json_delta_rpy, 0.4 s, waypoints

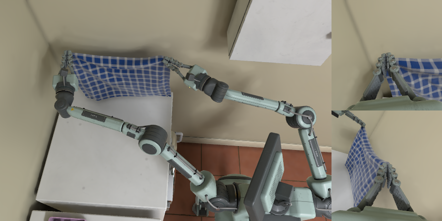R 550 435 1216, 58 81 -10, 75 -49 45, 2. L 546 837 1216, 99 17 -1, 17 -99 0, 2. Camera -124 434 2070, 47 0 -88, 6 -100 3

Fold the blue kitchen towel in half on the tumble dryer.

{"right": {"position": {"x": -0.6, "y": -0.3, "z": 19.2}, "rotation": {"roll": 0.8, "pitch": -1.8, "yaw": -0.1}, "grip": 0.00}, "left": {"position": {"x": -1.4, "y": 1.0, "z": 17.8}, "rotation": {"roll": 0.3, "pitch": -2.5, "yaw": 0.5}}}
